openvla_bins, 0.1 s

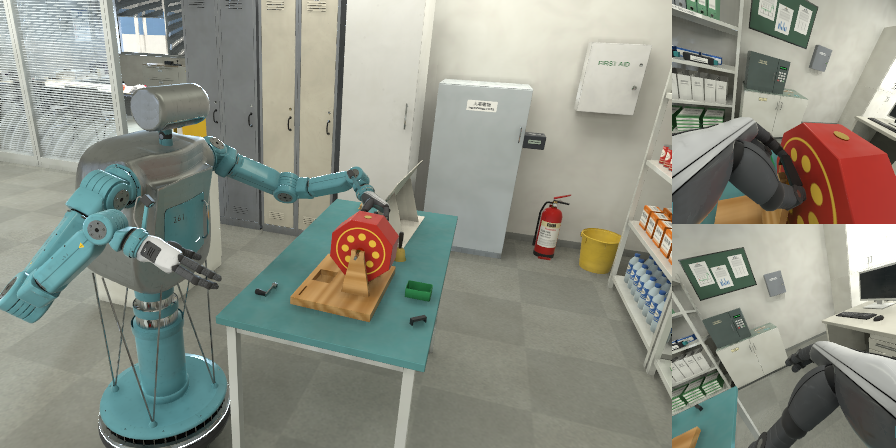R -283 96 1020, 70 35 62, 53 33 -78, 96, tips 15 -16 121, 21 110 122, 4 111 123. L 116 6 1500, -29 81 -52, -95 -16 28, 28, tips 15 -16 124, 15 -74 125, 6 -45 63. Base. Camera 756, 4 -93 -37

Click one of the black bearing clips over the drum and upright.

128 128 128 128 128 128 255 128 128 128 128 128 128 128 128 128 128 130 129 129 128 128 34 128 128 128 128 128 128 128 128 128 128 128 128
